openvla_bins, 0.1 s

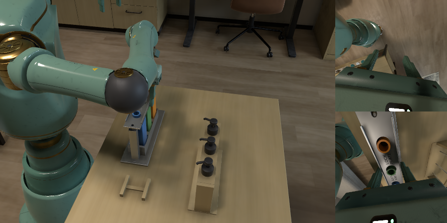R -80 -34 990, -3 85 52, 98 13 -15, 50. L -222 -412 1211, -9 69 72, 71 -46 53, 68. Base. Camera 776, 0 -75 -66

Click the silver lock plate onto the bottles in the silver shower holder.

128 130 130 128 128 128 91 128 128 128 128 128 128 158 128 128 128
